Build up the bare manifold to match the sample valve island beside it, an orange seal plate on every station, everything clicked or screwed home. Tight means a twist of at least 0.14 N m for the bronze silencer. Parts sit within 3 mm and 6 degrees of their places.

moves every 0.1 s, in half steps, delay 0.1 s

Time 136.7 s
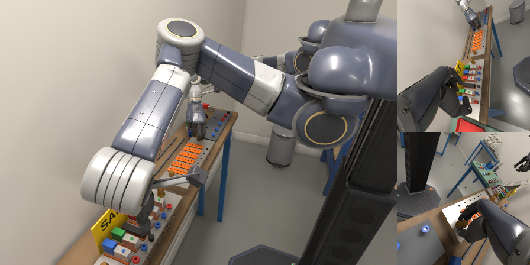C533 R506640459499600499516500401013t516531624i524559625m506560625r490542556l478542551e571580507 L478606327500600500525500403018t517477606i517430607m506456574r490460566l479461560e495532369

hold
R502502499502546499500t500513496r500501500e540506514
R502502499502592499500
R503502501500602500500e587506524
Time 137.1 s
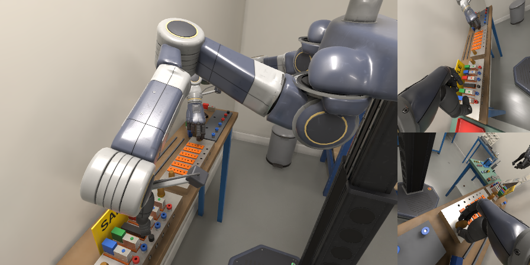C533 R506640458500600501492500400013t515531624i524559625m506560625r490542556l478542551e580581510 L478606327500600500525500403018t517477606i517430607m506456574r490460566l479461560e495532369

R501502502498596501500
R501502502500588500500
R501504502500580500500e542498506
R501504502500576500500e530510499
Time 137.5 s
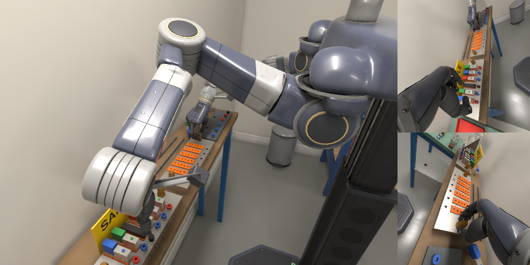C533 R506640458500600500430500428013t514531624i524559625m506561625r490543556l478542551e592580513 L478606327500600500525500403018t517477606i517430607m506456574r490460566l479461560e495532369

R503504501500576500500
R503504501500578500500
R503504501502580499500
R501502502502590499500
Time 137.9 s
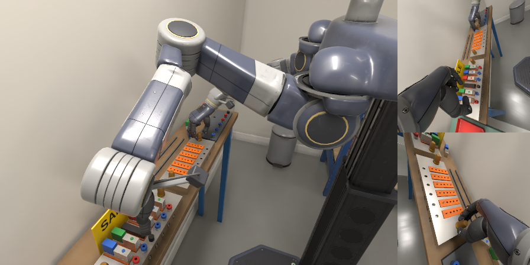C533 R506640458500600500402500478013t514531624i524559625m506561625r490543556l478542551e596590509 L478606327500600500525500403018t517477606i517430607m506456574r490460566l479461560e495532369

R501502502500604500500
R501502502500610500500e437582430
R501502502500612500500t503513496
R502502503502612499500e409548421
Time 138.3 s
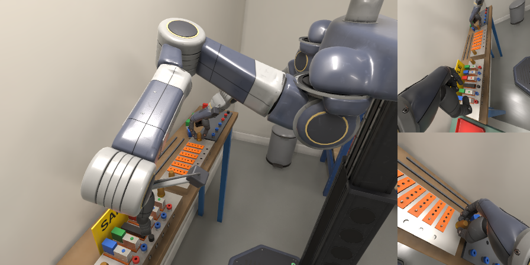C533 R506640458500600500415500552013t514531624i524559625m506560625r490543556l478542551e584607494 L478606327500600500525500403018t517477606i517430607m506456574r490460566l479461560e495532369

R503502501501610497500e408526428
R503502498500584500500e406466485
R504502500500554500500e413416533
R504502502501538497500e426408535
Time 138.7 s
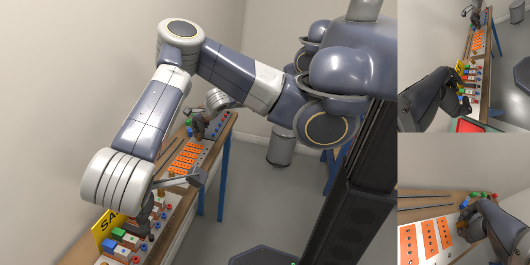C533 R506640459499600500468500595013t514531623i524559625m506560625r490543556l478542551e565602490 L478606327500600500525500403018t517477606i517430607m506456574r490460566l479461560e495532369

R504502502501534497500e439420519
R503502501500534500500e451436507
R503502501500534500500e461450499
R503502501499530498500e468460496
